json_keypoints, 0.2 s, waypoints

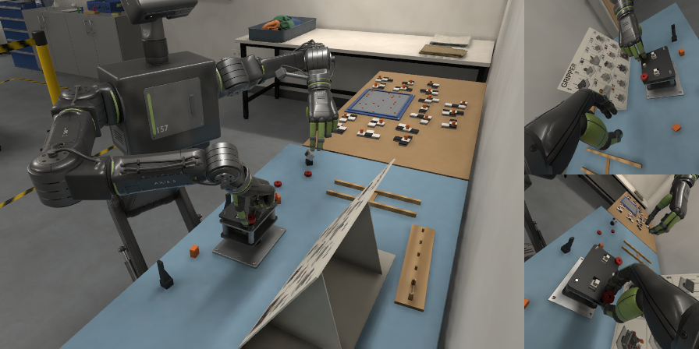R 436 0 130, 0 1 -100, -34 94 1, 21, tips 15 28 124, 24 64 125, 7 64 125, -10 40 66, -22 39 60. L 365 272 214, 1 0 -100, -80 60 -1, 30, tips 16 -24 124, 23 -69 126, 6 -69 126, -9 -40 66, -21 -39 60. Base. Camera 1053 -429 673, -69 52 -50, 61 79 -2
{"right": {"points": [435.9, -0.4, 250.2, 442.6, -18.6, 130.1, 428.6, 19.6, 130.4], "thumb": [14.8, 28.4, 124.1], "index": [24.1, 64.4, 125.0], "middle": [6.6, 63.7, 125.3], "ring": [-9.6, 39.9, 66.4], "little": [-21.7, 39.4, 59.8]}, "left": {"points": [364.3, 271.5, 334.1, 345.4, 286.6, 214.0, 385.4, 256.9, 214.2], "thumb": [15.6, -24.4, 124.3], "index": [23.3, -69.4, 125.5], "middle": [6.1, -69.1, 125.7], "ring": [-9.5, -40.2, 65.9], "little": [-21.5, -39.0, 59.9]}, "base": [0.0, 0.0, 0.000]}

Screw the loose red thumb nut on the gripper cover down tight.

{"right": {"points": [434.9, -0.1, 249.4, 438.6, -11.7, 129.3, 432.4, 12.7, 129.4], "thumb": [15.7, 34.7, 122.2], "index": [24.1, 60.4, 125.0], "middle": [6.1, 59.2, 123.4], "ring": [-9.6, 39.9, 64.4], "little": [-20.6, 39.4, 58.8]}, "left": {"points": [364.3, 271.1, 334.6, 345.5, 285.5, 214.4, 384.9, 256.1, 214.7], "thumb": [15.7, -25.1, 124.0], "index": [23.2, -68.4, 124.6], "middle": [6.1, -68.9, 125.2], "ring": [-9.6, -39.4, 65.4], "little": [-21.3, -39.1, 59.3]}, "base": [0.0, -0.2, 0.000]}
